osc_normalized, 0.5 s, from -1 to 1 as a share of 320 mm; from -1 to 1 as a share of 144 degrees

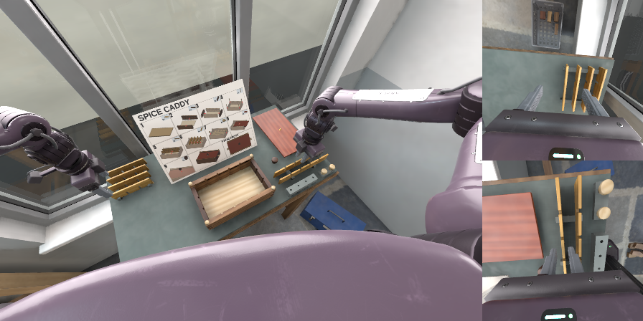R 483 -318 86, 0 0 -100, -94 -35 0, 22. L 442 409 150, 0 0 -100, 94 34 0, 78. Base. Camera 124 -10 710, 52 -8 -85, -15 -99 0

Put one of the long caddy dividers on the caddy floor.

[-0.003, 0.002, -0.064, 0.000, 0.000, 0.000, 0.60, 0.000, 0.000, 0.000, 0.000, 0.000, 0.000, -0.42, 0.000, 0.000, 0.000]
